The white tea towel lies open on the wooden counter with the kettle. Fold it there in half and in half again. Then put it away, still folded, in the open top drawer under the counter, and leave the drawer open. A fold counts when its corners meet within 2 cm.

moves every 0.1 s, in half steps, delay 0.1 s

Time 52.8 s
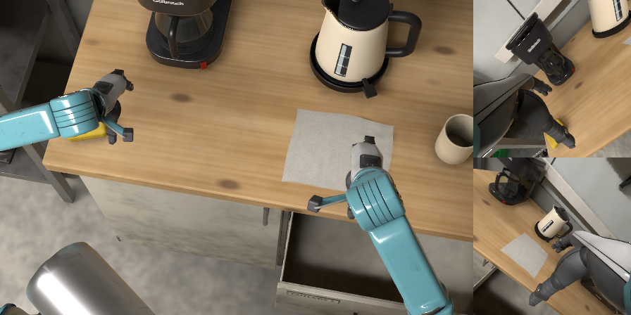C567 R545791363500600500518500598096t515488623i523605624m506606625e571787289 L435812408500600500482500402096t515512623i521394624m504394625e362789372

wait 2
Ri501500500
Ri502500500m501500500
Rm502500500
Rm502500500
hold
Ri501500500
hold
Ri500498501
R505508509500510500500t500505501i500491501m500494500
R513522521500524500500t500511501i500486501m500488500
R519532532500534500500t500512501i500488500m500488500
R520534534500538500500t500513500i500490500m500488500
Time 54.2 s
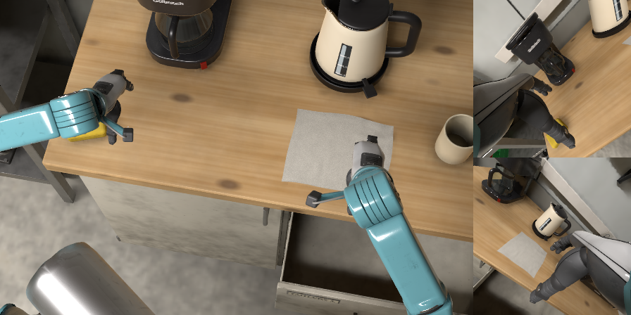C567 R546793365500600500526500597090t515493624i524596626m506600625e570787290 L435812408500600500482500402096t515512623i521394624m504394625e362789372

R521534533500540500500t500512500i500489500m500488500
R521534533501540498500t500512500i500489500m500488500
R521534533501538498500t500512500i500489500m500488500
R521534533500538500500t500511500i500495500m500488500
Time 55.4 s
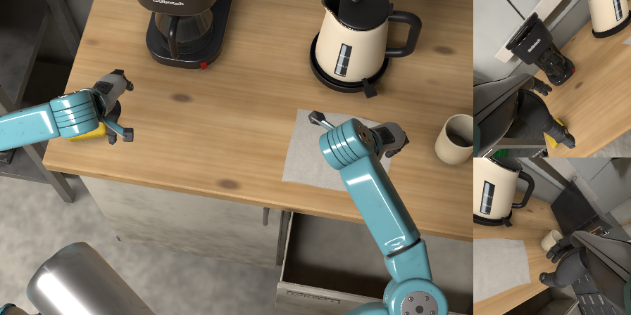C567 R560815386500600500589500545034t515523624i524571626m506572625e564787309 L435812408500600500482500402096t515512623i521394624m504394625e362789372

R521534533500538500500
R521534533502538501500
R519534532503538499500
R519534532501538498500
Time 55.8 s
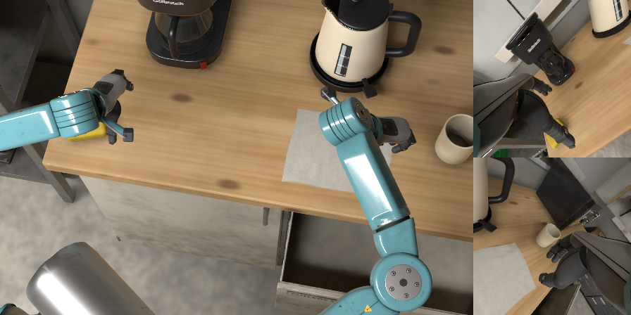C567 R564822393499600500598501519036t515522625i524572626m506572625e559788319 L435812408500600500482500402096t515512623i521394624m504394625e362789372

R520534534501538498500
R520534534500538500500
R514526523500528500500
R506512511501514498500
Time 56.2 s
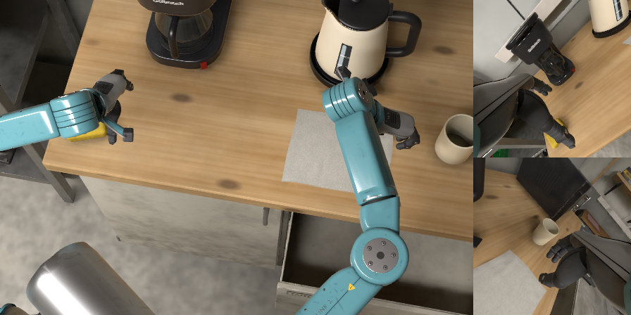C567 R569829400500600500600500491036t515522625i524572626m506572625e551790330 L435812408500600500482500402096t515512623i521394624m504394625e362789372

hold
hold
hold
R506534500
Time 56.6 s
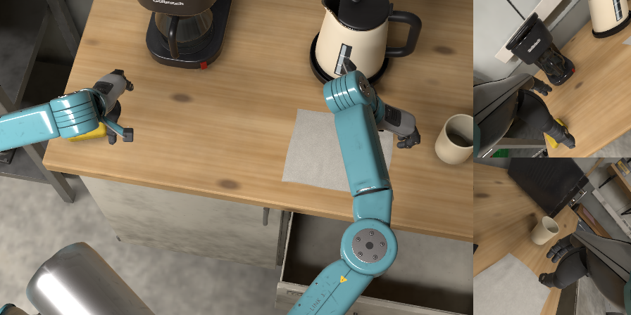C567 R569831401500600500599500485036t515522625i524572626m506572625e548791332 L435812408500600500482500402096t515512623i521394624m504394625e362789372

R511566500
R515582500
R514578502
R511568500
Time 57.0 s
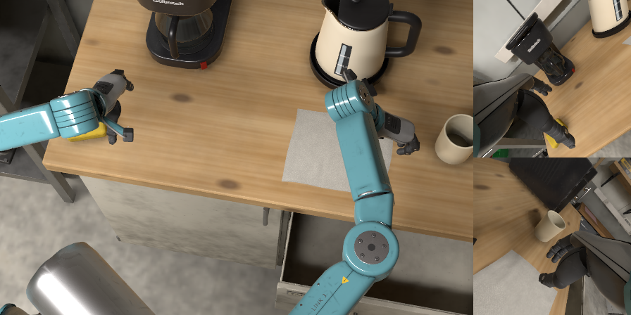C567 R571842401500600500599500485036t515522625i524572626m506572625e550796332 L435812408500600500482500402096t515512623i521394624m504394625e362789372

R507556499
R503542499
R500532500
R500518500
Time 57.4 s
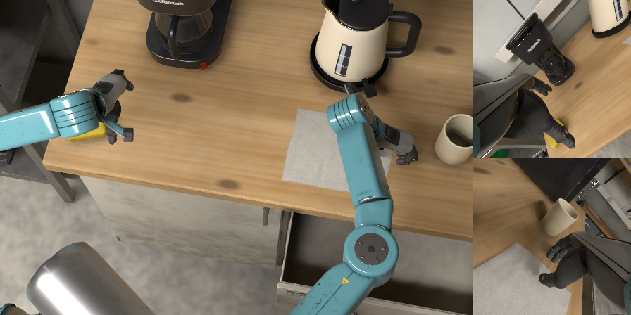C567 R573854401500600500599500485036t515522625i524572626m506572625e551802332 L435812408500600500482500402096t515512623i521394624m504394625e362789372

R500506500
hold
hold
R499506502
R500510500t500499500
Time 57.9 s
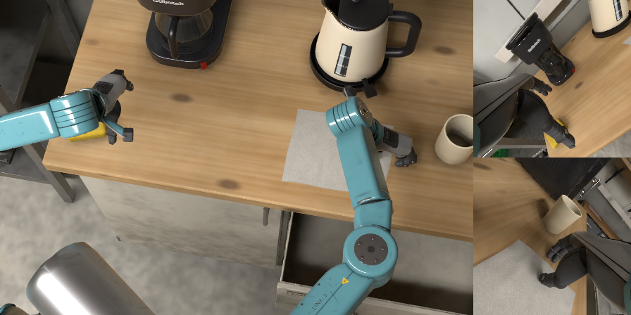C567 R573856401500600500599500485036t515522624i524572626m506572625e551803332 L435812408500600500482500402096t515512623i521394624m504394625e362789372

R500510500
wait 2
R500506500
R500502500t501502500i500497500m500497500
Rt500504500i500494500m500495500
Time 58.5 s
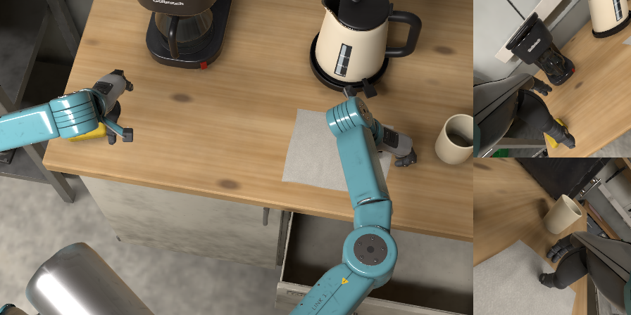C567 R573856401500600501599500485036t515522624i524572626m506572625e551803332 L435812408500600500482500402096t515512623i521394624m504394625e362789372

Rm500495500
Rt500504500i500494500m500495500
Rt500504500i500494500m500495500
Rt500504500i500494500m500495500
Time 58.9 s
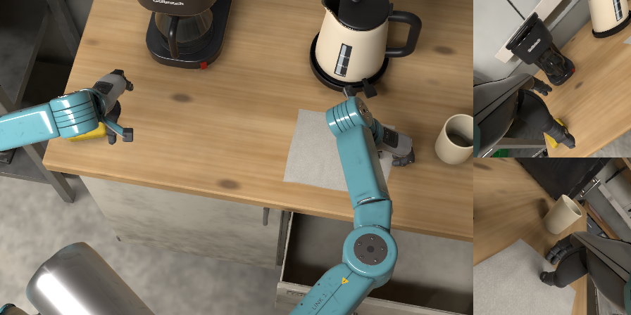C567 R573856401500600500599500485025t515526624i524565626m506566625e551803332 L435812408500600500482500402096t515512623i521394624m504394625e362789372

Rt500504500i500494500m500495500
Rt500504500i500494500m500495500
Rt500504500i500494500m500495500
Rt500504500i500494500m500495500
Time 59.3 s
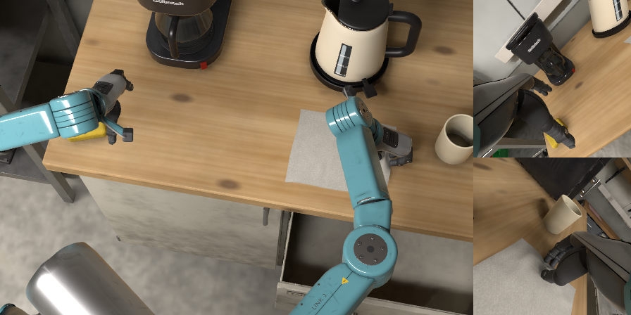C567 R573856401500600500599500485014t515530624i524558626m506559626e551803332 L435812408500600500482500402096t515512623i521394624m504394625e362789372

Rt500505500i500493500m500495500
Rt500505500i500493499m500495500
Rt500505500i500493498m500495500
Rt500505500m500494500
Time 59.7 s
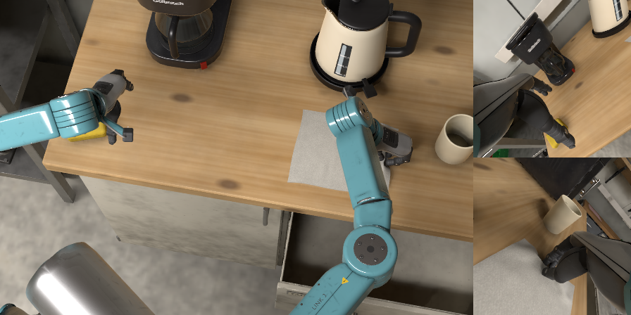C567 R573856401500600500599500485001t515535624i524550626m506553626e551803332 L435812408500600500482500402096t515512623i521394624m504394625e362789372

Rt500505500m500494499
Rt501506500
Rt501504499i499501500m500498499
Rt502512496i498496499m499494497
Rt502519493i497492497m499490495
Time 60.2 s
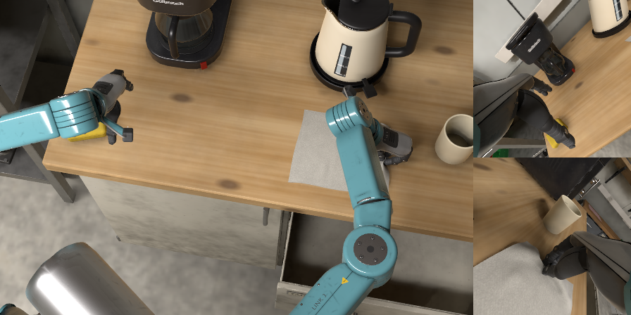C567 R573856401500600500599500485000t514537625i525549625m506550626e551803332 L435812408500600500482500402096t515512623i521394624m504394625e362789372

Rt503524490i496489495m499487493
R500502500499500497500i496490496
R490494502497500486500
R481484503495500470500
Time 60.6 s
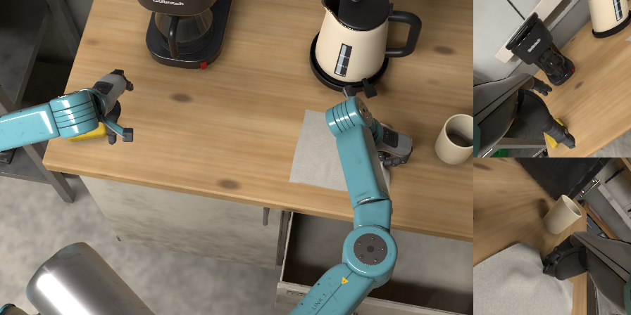C567 R573856401501600500599499485000t514539625i524548625m504548626e550803332 L435812408500600500482500402096t515512623i521394624m504394625e362789372

R474478506494500461500m502490494
R471480507493500460500
R466486508493500460500
R462490508494500461500e452492537
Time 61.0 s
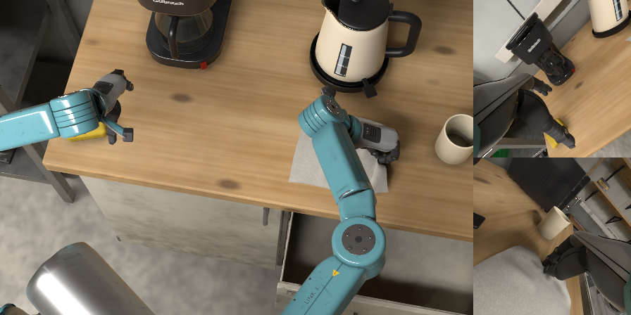C567 R569852402525597496596475485000t514539624i523548625m502547625e545802336 L435812408500600500482500402096t515512623i521394624m504394625e362789372

R458494508494500463500e446490536
R453494509495500465500e442496537
R441498512497500477500e443504533
R429500514498500488500e441504532
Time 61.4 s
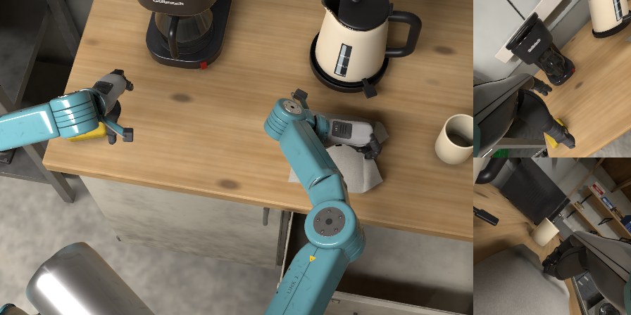C567 R561850404550586493585450487000t514539624i523548625m502547625e535801343 L435812408500600500482500402096t515512623i521394624m504394625e362789372

R422502516498502495500e437504528
R421500517498500495500e433504526
R426504517e434510523
R433506516499500497500e437512517
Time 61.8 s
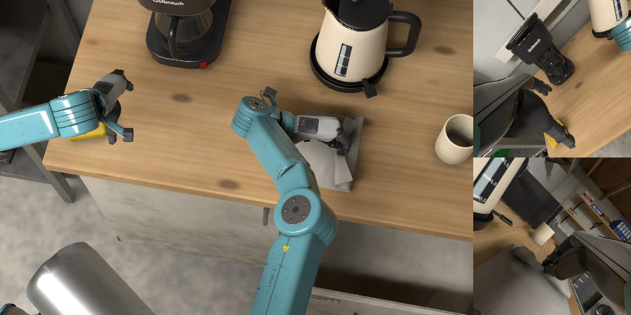C567 R546850407556583491582444487000t514539624i523548625m502547625e522802349 L435812408500600500482500402096t515512623i521394624m504394625e362790372

R441508512e443512513
R450508510e450512510
R469506507
hold
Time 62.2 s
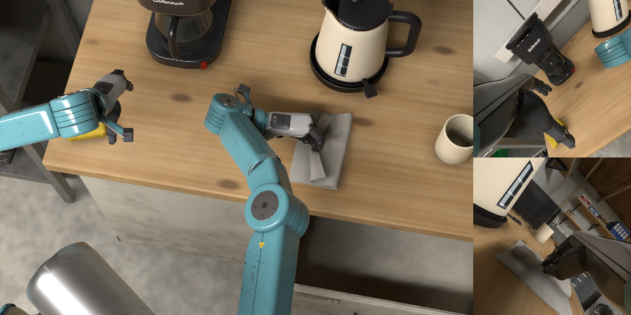C567 R533851410557582491581443487000t514539624i523548625m502547625e510804352 L435812408500600500482500402096t515512623i521394624m504394625e362790372

hold
hold
hold
hold
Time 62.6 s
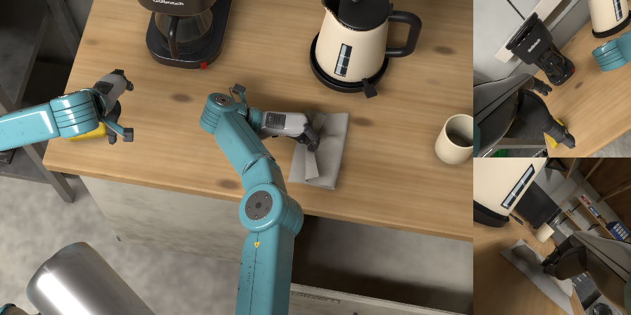C567 R532852410557582491581443488000t514539624i523548625m502547625e508805352 L435812408500600500482500402096t515512623i521394624m504394625e362789372

hold
hold
hold
hold
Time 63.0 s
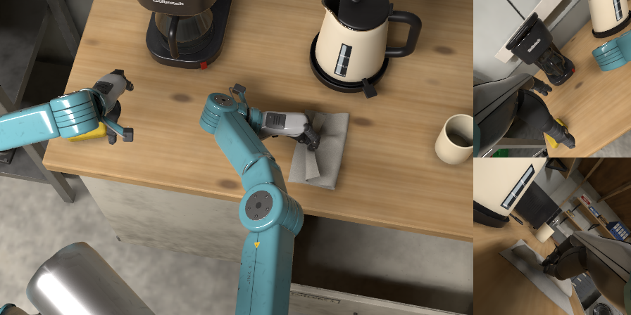C567 R532852410557582491581443488000t514539624i523548625m502547625e508805352 L435812408500600500482500402096t515512623i521394624m504394625e362789372

hold
hold
hold
hold
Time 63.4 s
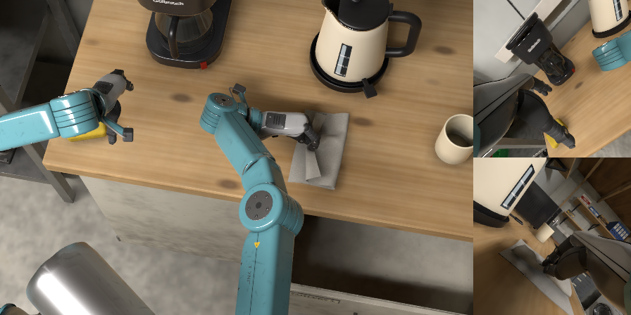C567 R532852410557582491581443488000t514539624i523548625m502547625e508805352 L435812408500600500482500402096t515512623i521394624m504394625e362789372

hold
hold
hold
hold
Rt503514494i499496498m503496496
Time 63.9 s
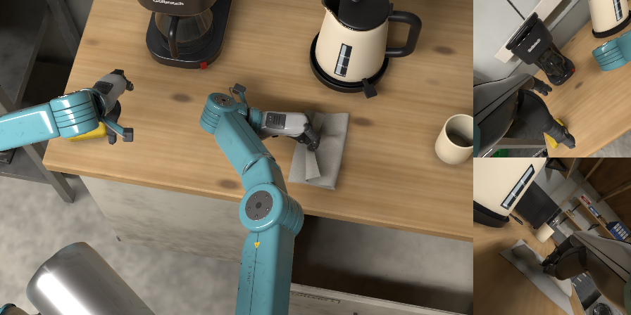C567 R532852410557582491581443488000t514539624i523548625m502547625e508805352 L435812408500600500482500402096t515512623i521394624m504394625e362789372

Rt502499499i501510502m504510500
Rt501487500i501518501m502518501
Rt500484500i501520501m501518500
Ri500516499m501514500
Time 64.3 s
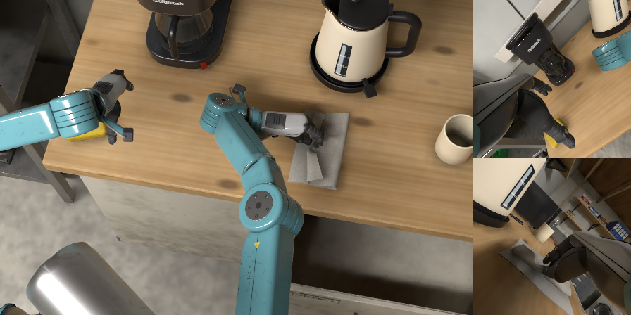C567 R532852410557582491581443488011t515533624i524558627m506560625e508805352 L435812408500600500482500402096t515512623i521394624m504394625e362789372

Rt500494500i500508499m501507500
Rm500502500
hold
hold
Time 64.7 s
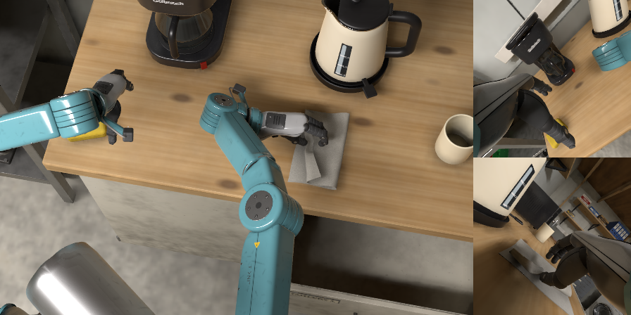C567 R532852410557582491581443488031t515524624i524570626m506570625e508805352 L435812408500600500482500402096t515512623i521394624m504394625e362789372

R500500500502500501500i500499500
R504502500503500514500
R507502499504500528500
R510502498504500536500
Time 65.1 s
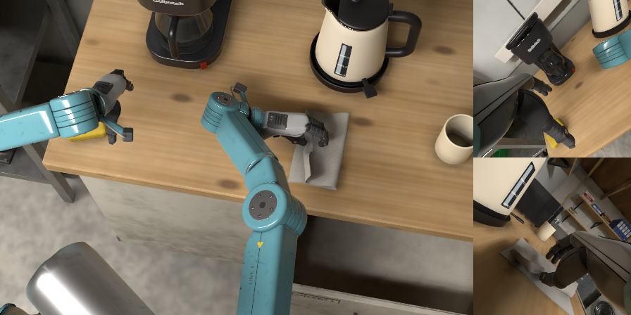C567 R532852410551585492584448487030t515524624i524569626m506569625e510804352 L435812408500600500482500402096t515512623i521394624m504394625e362789372

R507502499506500539500
R503502499507500540500
R494504498506500537500e541472484
R482506497506500537500
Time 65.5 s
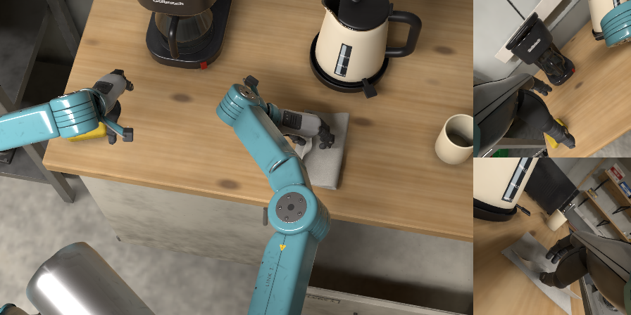C567 R532853410526596496595474485030t515524624i524569626m506569625e521799350 L435812408500600500482500402096t515512623i521394624m504394625e362789372

R469506496505500535500
R461504495504500528500
R455500494503500519500
R457490493502496512500e498484499
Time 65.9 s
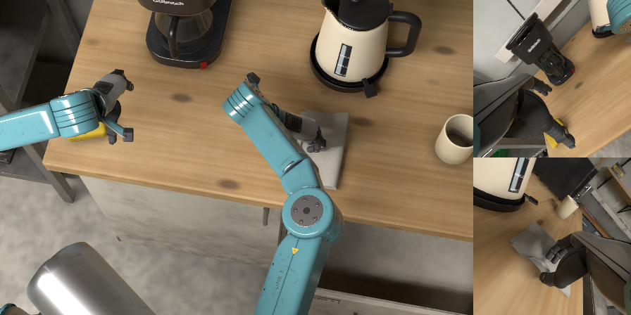C567 R525854409504600500599496485030t515524624i524569626m506569625e526795347 L435812408500600500482500402096t515512623i521394624m504394625e362790372

R464478494500490506500t500497500i500503500m500503500e495466496
R485456494500480504500t500493500i500508500m500508500
R506438496499470502500
R518446499500464500500
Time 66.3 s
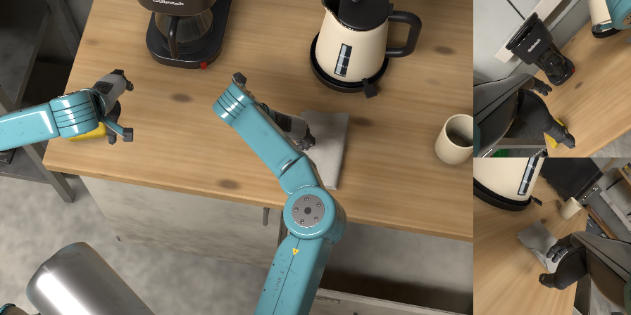C567 R519848407500600500600500495040t515520624i524574626m506574625e527790346 L435812408500600500482500402096t515512623i521394624m504394625e362789372

R513470499500462500500
R511484500500462500500
R513486501500462500500
R515488500500462500500
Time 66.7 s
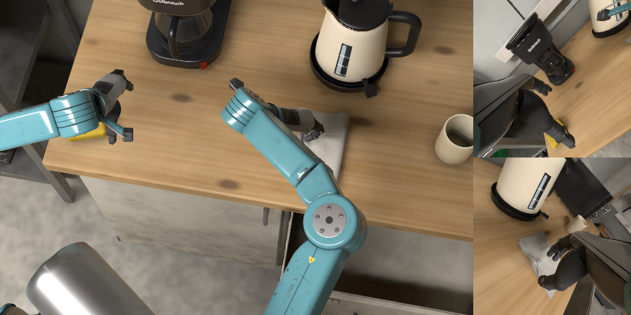C567 R522841407500600500597500523045t515517624i524577626m506577625e535784341 L435812408500600500482500402096t515512623i521394624m504394625e362790372

R516490498500462500500
R518490499500462500500
R517488501500462500500
R517488501500462500500
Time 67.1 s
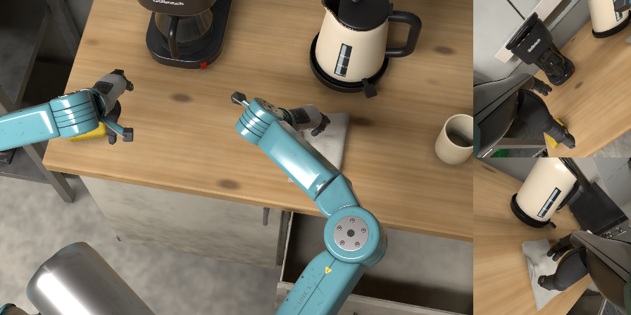C567 R525839407500600500587500549045t515517624i524577626m506577625e543782335 L435812408500600500482500402096t515512623i521394624m504394625e362790372

R515490500500462500500
R515490500500462500500
R517488501500462500500
R517488501500462500500
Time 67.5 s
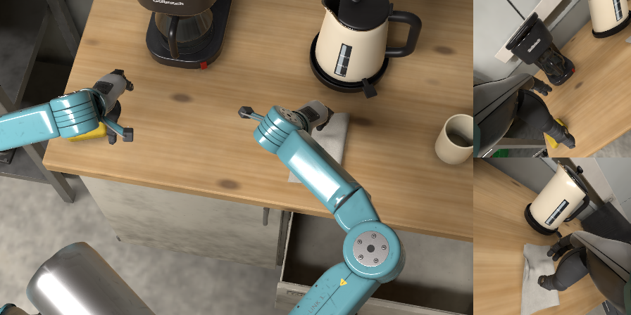C567 R529837407501600500571499571045t515517624i524577626m506577625e550782328 L435812408500600500482500402096t515512623i521394624m504394625e362789372

R518490499499462502500
R518490499499462502500
R517490501500462500500
R515490500500462500500
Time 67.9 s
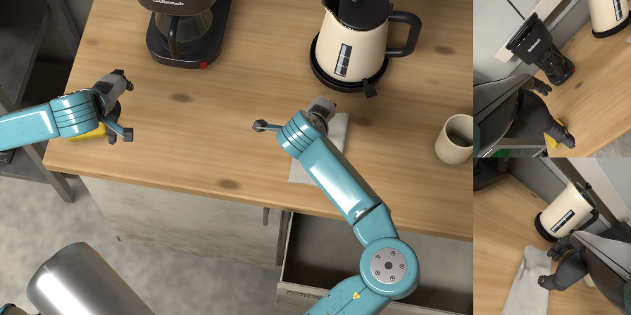C567 R532834407500600500548500588045t515517624i524577626m506577625e556784322 L435812408500600500482500402096t515512623i521394624m504394625e362789372

R517490501500462500500
R518490499500462500500
R515490500500464500500
R511494500500476500500
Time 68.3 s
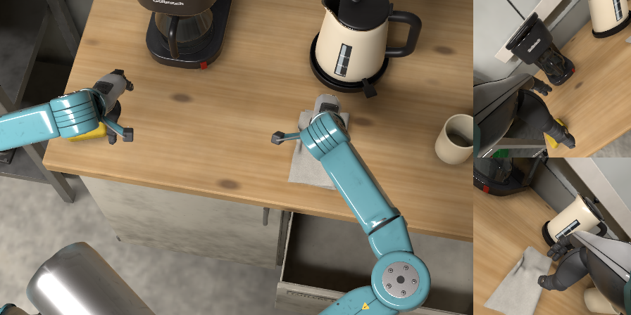C567 R536832407500600500523500597045t515517624i524577626m506577625e560786317 L435812408500600500482500402096t515512623i521394624m504394625e362789372

hold
hold
hold
R499532497e503504499
